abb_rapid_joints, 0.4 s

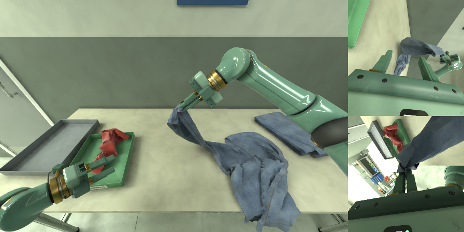R joints 88 32 -62 92 -99 90 43, 507 -36 1167, -1 71 -71, -20 -69 -69, 6. L joints 71 91 -109 134 -94 -20 62, 382 233 995, 68 -69 -25, 5 -30 95, 66. Torso joints 347. Base. Head 0 37. Camera 150 0 1397, 80 0 -60, 0 -100 0
T_ROB_R: MoveAbsJ [88.2,32.3,-61.5,91.7,-99.2,90.4,43.0], vmax, fine, tool0;
T_ROB_R: g_MoveTo 6.1;
T_ROB_L: MoveAbsJ [71.1,90.9,-109.2,134.5,-93.8,-19.8,62.5], vmax, fine, tool0;
T_ROB_L: g_MoveTo 66.3;
Set_torso [346.9];
Set_base [0.0,0.0,0.0];
Set_head [0.1,37.2];

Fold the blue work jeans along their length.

T_ROB_R: MoveAbsJ [85.2,31.9,-58.3,87.4,-93.2,91.8,48.3], vmax, fine, tool0;
T_ROB_R: g_MoveTo 6.7;
Set_base [0.0,0.1,0.0];
Set_head [0.0,37.3];
